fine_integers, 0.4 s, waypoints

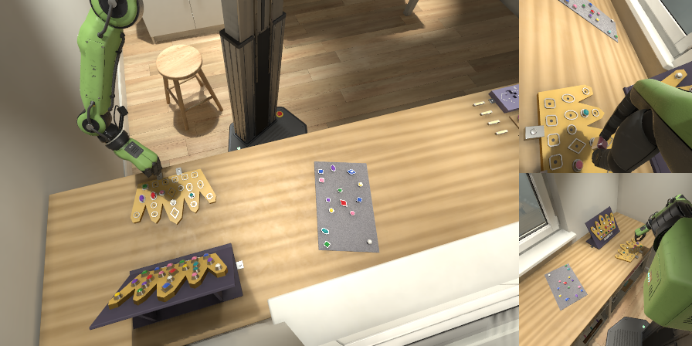R 90 -654 133, 3 -13 -99, 94 33 -1, 5, tips 15 32 124, 16 60 125, 7 45 63, -10 43 56. Base. Camera 579 -661 882, -29 30 -91, 71 71 0
9033,-65404,13301,17498,24760,-1369,509,1505,3224,12407,1563,5950,12520,668,4515,6263,-993,4310,5590,0,0,0

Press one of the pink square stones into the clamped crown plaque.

8575,-65596,8961,23189,20708,-1598,0,1608,4273,12113,1736,5065,12212,664,4514,6251,-988,4227,5645,14,-7,0
